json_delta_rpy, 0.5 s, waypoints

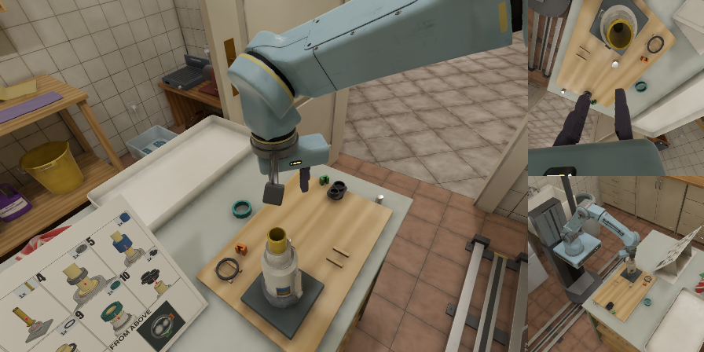R 613 53 271, -1 0 -100, 67 74 -1, 38. Camera 411 306 603, 50 -54 -68, -79 -61 -9

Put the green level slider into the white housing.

{"arm": {"position": {"x": 39.4, "y": -177.3, "z": -75.5}, "rotation": {"roll": 0.1, "pitch": -0.3, "yaw": 6.2}}}
